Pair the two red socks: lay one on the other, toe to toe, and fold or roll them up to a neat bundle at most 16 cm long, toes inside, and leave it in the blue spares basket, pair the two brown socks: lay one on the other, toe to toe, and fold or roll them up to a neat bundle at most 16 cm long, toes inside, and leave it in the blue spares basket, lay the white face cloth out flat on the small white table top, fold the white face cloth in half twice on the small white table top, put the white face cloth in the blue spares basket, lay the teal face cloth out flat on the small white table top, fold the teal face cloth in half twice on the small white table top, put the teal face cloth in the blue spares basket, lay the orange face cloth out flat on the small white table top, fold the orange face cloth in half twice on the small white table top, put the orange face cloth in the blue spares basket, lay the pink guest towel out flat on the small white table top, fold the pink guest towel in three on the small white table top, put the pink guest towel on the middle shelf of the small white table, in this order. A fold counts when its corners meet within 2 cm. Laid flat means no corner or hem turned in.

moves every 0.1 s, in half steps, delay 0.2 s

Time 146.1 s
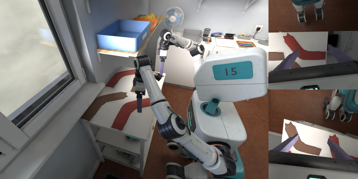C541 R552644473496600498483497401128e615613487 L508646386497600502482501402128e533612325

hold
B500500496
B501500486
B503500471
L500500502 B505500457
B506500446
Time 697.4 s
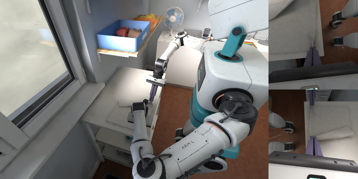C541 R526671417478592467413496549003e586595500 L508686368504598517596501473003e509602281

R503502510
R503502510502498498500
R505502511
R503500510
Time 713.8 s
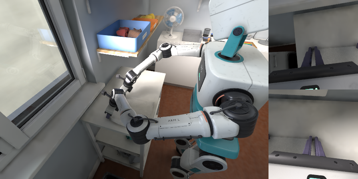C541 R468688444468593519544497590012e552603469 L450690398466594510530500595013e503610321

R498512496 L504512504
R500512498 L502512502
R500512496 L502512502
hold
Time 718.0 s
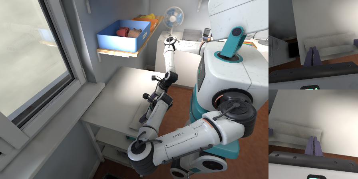C541 R523677422460590515530497595004e564600484 L508680379461590516537500593004e506612298

R500502502500500500500
L498502498498500502500
hold
hold
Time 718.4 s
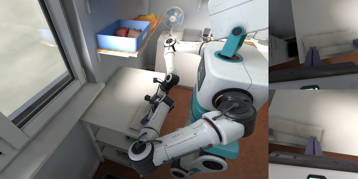C541 R524679422460590515530497595004e564601484 L509681379461591516537500593004e506612298

R492486501 L490488501
R481470504 L481470504e492476503
R473456507 L473458509e488466503
R467450511 L464452512
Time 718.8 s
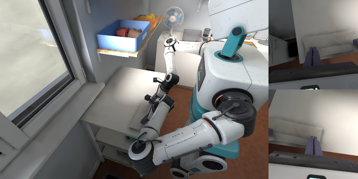C541 R523677422460590515530497595004e564599484 L508679379460590516537500593004e505610298

R460450514 L458452514
R456452515 L456454515
R454454517502500502500 L454456517500500502500
R454458517502500504500 L450456519502500504500
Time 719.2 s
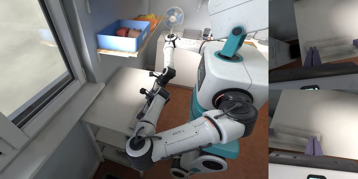C541 R517668424460590515530497595004e564593486 L501670382460590515537501593004e503605299

R450464517502500504500e498474502 L442462518504500504500
R444466516502500504500e498474498 L438472517502500504500
R442474518503498506500e496486496 L435478521501500506500
R442482520e496492496 L439484524503500506500
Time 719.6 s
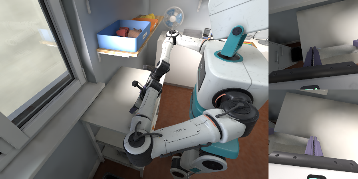C541 R506658428458589516530497595004e565587486 L490661386459590516537500593004e502599299

R450490517501500506500 L450486517503500506500
R465496510 L465494508
R483500504 L481498504
R494500501 L494500501500500502500
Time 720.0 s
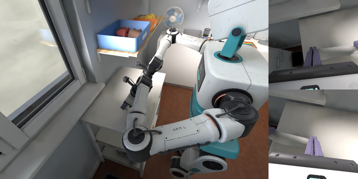C541 R494654432455588517530496595004e564585486 L477657391455588517536500593004e501597301

hold
hold
hold
hold
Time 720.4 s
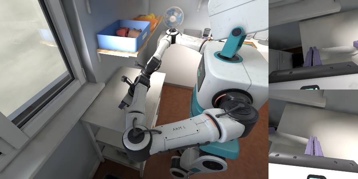C541 R492654432454587517530497595004e563585485 L475657391454587517536500593004e501597302

hold
R515504496502500502500 L515502496500500502500e500496496
R531510489 L531506489502500504500e503500492
R546516485502500504500 L546514483502500504500e504506484
R554522482502500504500 L554522480502500504500
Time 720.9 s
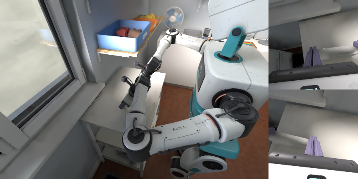C541 R493654432454587518530497595004e563585485 L476657391454587518536501593004e501597301

R556528484502500504500 L552526481502500504500
R552534485502500504500 L550532481502500504500
R548542487504498504500 L548540483502500504500
R542544486504498504500 L546546485502500504500
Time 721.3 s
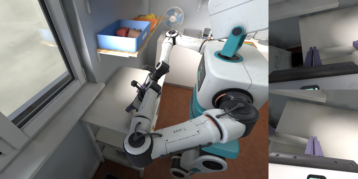C541 R504659428451585519530497595004e564589486 L487661387451585519536500593004e502600299

R539548488502500504500e493532489 L542550486500502504500
R539548492502500504500 L536550488500500504500
R529540495502500504500 L525542493502500504500
R518530498 L515530496
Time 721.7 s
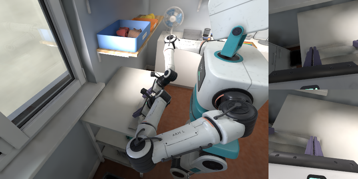C541 R514669425447583520530496595004e563596484 L497671383448583521537500593004e504608298

R508516499 L506516497500500502500
R502504500
hold
hold
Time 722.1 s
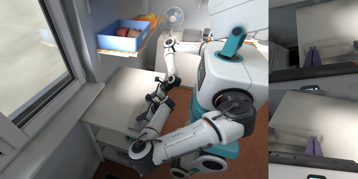C541 R518675424446581520530497595004e563602483 L501678382446582521537500593004e506613298

R487484505 L485486504
R473468509 L471470511
R456458513 L458460516e488464501
R446456516 L448456519e488462501
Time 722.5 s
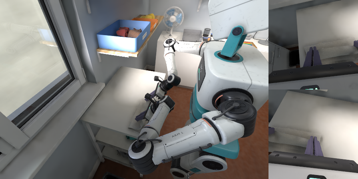C541 R517673424446581520530496595004e563601483 L499675383446581521537500593004e506612299

R440460520 L438462519e490466499
R439466522 L432470519e492470497
R437474521 L429476523
R435484523e500480502 L429484525
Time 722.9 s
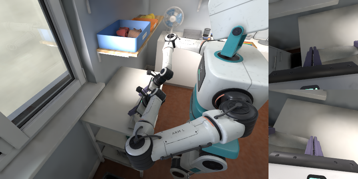C541 R505664429446582520530496595004e564593485 L487667387446582521536500593004e503605299

R433494523e494486495 L429492525
R433500523 L433502523
R446506518 L444508516
R463512512 L459512510
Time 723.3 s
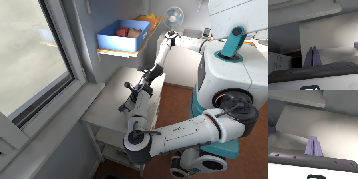C541 R490661434446582520530496595004e563589485 L472664393446582521536500593004e502601301

R481510506 L477508504
hold
L500502500
R502502502
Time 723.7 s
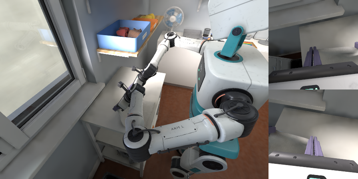C541 R483663436446582520530497595004e562590484 L464666395446582521537500593004e502602303

L500502498
hold
R502500500
R510500497502500504500 L513500495502500502500
R523502492503500508500 L527500491503500506500
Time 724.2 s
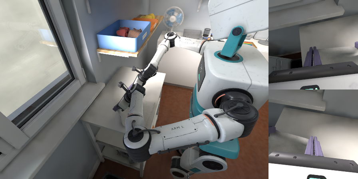C541 R483663436446582520530497595004e562590484 L464666395446582521537500593004e502602303

R537504488505500511500 L540502486503500510500
R548502485505500511500e504510502 L546502483503500512500
R550504483505500511500e502510502 L550506481505500513500
R550510483505500511500e500518500 L550512481505500513500
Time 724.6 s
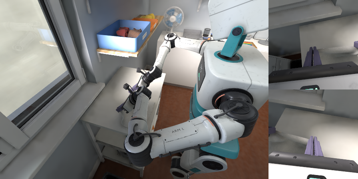C541 R489663434441577522531496595004e563592484 L471666393442578523537500593004e502604301

R552518483503500510500e500528496 L548520483503500510500e507522495
R552524485503500508500e499532494 L546522483503500508500e500498504
R552530487503500506500e497534490 L548524485503500506500e482454532
R550530485503500506500e484514480 L548524487501500506500e469414567
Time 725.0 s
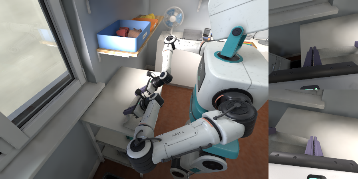C541 R501666430434572524531497595004e563596484 L482669389435572526537499593004e504608298

R548530483e460478460 L544526485e474408592
R546528485502500502500e448460444 L540526482498498502500e487426599
R535526490e457470447 L534524484500498502500e495452588
R527520493502500500500e470486459 L528520487e503472567
